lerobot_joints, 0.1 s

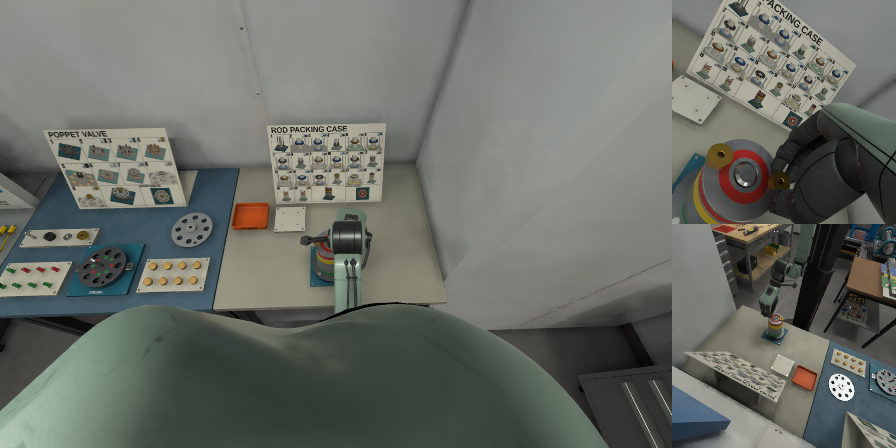R joints -35 -4 124 -6 -83 8, 447 254 192, 0 0 -100, 90 43 0, 18, tips 19 37 148, 31 74 150, 8 74 150, -13 48 76. Torso joints 829. Base. Head 34 58. Camera 87 39 945, 44 30 -85, 56 -83 0
{"j1.pos": -34.9, "j2.pos": -4.3, "j3.pos": 124.1, "j4.pos": -5.8, "j5.pos": -83.1, "j6.pos": 8.0, "grip.pos": 15, "thumb_x.pos": 19.2, "thumb_y.pos": 37.2, "thumb_z.pos": 148.4, "index_x.pos": 30.6, "index_y.pos": 74.3, "index_z.pos": 149.6, "middle_x.pos": 8.1, "middle_y.pos": 73.7, "middle_z.pos": 149.5, "ring_x.pos": -13.5, "ring_y.pos": 48.5, "ring_z.pos": 76.2, "t1.pos": 829.5, "forward.pos": 0.0, "left.pos": 0.0, "turn_left.pos": 0.0, "pan.pos": 34.3, "tilt.pos": 57.9}

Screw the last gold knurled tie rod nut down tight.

{"j1.pos": -37.8, "j2.pos": -4.0, "j3.pos": 123.9, "j4.pos": -12.1, "j5.pos": -84.9, "j6.pos": 18.1, "grip.pos": 2, "thumb_x.pos": 22.1, "thumb_y.pos": 59.7, "thumb_z.pos": 141.4, "index_x.pos": 29.6, "index_y.pos": 64.5, "index_z.pos": 146.7, "middle_x.pos": 7.2, "middle_y.pos": 63.8, "middle_z.pos": 145.7, "ring_x.pos": -13.5, "ring_y.pos": 48.5, "ring_z.pos": 74.0, "t1.pos": 829.6, "forward.pos": 0.0, "left.pos": 0.0, "turn_left.pos": 0.0, "pan.pos": 34.1, "tilt.pos": 57.9}
